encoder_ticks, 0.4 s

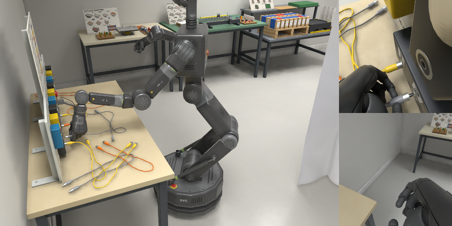R joints 22 63 -15 138 34 -90 106, 429 -303 236, 43 36 -83, 64 -77 0, 12, tips 17 28 106, 17 66 108, 6 44 74, -10 40 66, -21 39 60. L joints 41 22 17 61 -12 -88 107, 550 551 46, 52 -10 -85, 50 -77 40, 2, tips 18 -34 107, 19 -57 109, 7 -45 63, -10 -43 56, -22 -42 51. Torso joints 329. Base. Camera -183 1713 880, 16 -86 -48, -98 -17 -2
2296,2770,1874,3614,2438,1028,3257,12,17,28,106,17,66,108,6,44,74,-10,40,66,-21,39,60,2509,2293,2245,2743,1906,1044,3262,2,18,-34,107,19,-57,109,7,-45,63,-10,-43,56,-22,-42,51,329,0,0,2048

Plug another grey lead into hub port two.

2297,2769,1873,3613,2438,1028,3257,12,17,28,106,17,66,108,6,44,73,-10,40,65,-21,39,60,2523,2294,2243,2719,1900,1058,3275,0,20,-43,103,20,-48,104,7,-45,62,-10,-42,56,-22,-42,51,329,0,0,2048
